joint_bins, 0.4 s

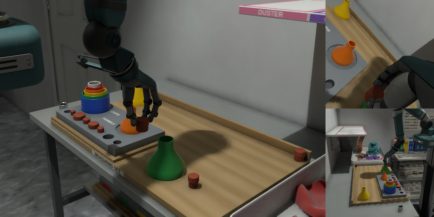R joints -5 48 143 -48 -2, 412 48 140, -1 -2 -100, 99 12 -1, 26, tips 15 25 124, 22 65 125, 4 68 125. Torso joints 842. Base. Camera -62 -587 477, 61 71 -37, 76 -65 1

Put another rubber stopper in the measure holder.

98 138 120 126 127 31 128 128 128 128 128 128 128 128 128 128 128 128 128
